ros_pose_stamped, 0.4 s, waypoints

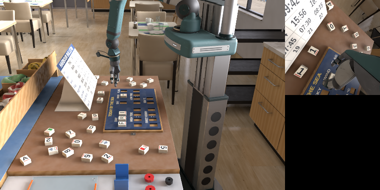R 386 -235 892, 20 60 -77, -43 -66 -62, 32, tips 15 14 124, 15 80 125, 6 44 74. Base. Camera 635 1239 1540, -25 -86 -44, -96 27 2
pose: {position: {x: 0.3862, y: -0.2353, z: 0.8925}, orientation: {x: -0.910, y: 0.243, z: -0.020, w: 0.336}}
gripper: {position: 0.0324}
thumb: {thumb_x: 0.0152, thumb_y: 0.0143, thumb_z: 0.1241}
index: {index_x: 0.0153, index_y: 0.0797, index_z: 0.1254}
middle: {middle_x: 0.0063, middle_y: 0.0435, middle_z: 0.0743}
base: {forward: 0.0000, left: 0.0000, turn_left: 0.000}

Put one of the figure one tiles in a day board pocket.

pose: {position: {x: 0.4122, y: -0.2542, z: 0.8909}, orientation: {x: -0.960, y: -0.112, z: -0.027, w: 0.255}}
thumb: {thumb_x: 0.0153, thumb_y: 0.0141, thumb_z: 0.1241}
index: {index_x: 0.0145, index_y: 0.0798, index_z: 0.1254}
middle: {middle_x: 0.0062, middle_y: 0.0433, middle_z: 0.0748}
